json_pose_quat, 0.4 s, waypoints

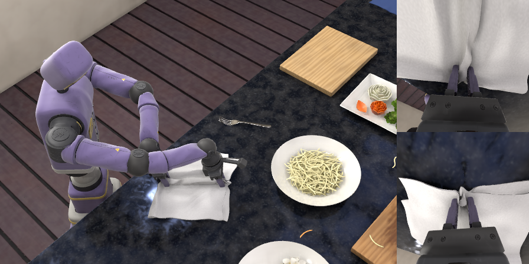R 517 -156 15, 24 -3 -97, -10 -100 0, 18. L 329 -141 15, 21 -2 -98, -10 -99 0, 16. Camera 503 -1168 1440, -3 66 -75, 100 -3 -6
{"right": {"position": [0.517, -0.156, 0.015], "rotation": [0.008, 0.991, -0.049, 0.123], "gripper": 0.018}, "left": {"position": [0.329, -0.141, 0.015], "rotation": [0.007, 0.993, -0.050, 0.105], "gripper": 0.016}}

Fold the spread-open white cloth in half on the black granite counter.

{"right": {"position": [0.517, -0.162, 0.011], "rotation": [0.009, 0.991, -0.049, 0.121], "gripper": 0.008}, "left": {"position": [0.328, -0.146, 0.011], "rotation": [0.009, 0.994, -0.050, 0.102], "gripper": 0.006}}
